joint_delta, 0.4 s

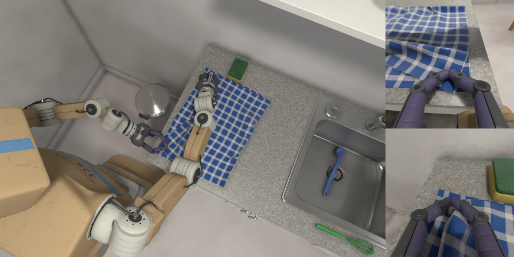R joints 42 11 -16 55 -22 -31 119, 689 -225 925, 81 23 -54, 21 -97 -10, 0, tips 0 -4 147, 0 7 148. L joints 37 -3 -61 84 -46 -27 129, 309 -193 924, 6 -83 -55, -100 -7 0, 0, tips 0 4 146, 0 -7 147. Torso joints 556. Camera 142 -389 1956, 27 12 -96, 43 -90 1

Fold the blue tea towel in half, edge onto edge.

R500499500497500501500500t500512494i500482492 L483505493526505481502500t500491496i500513494
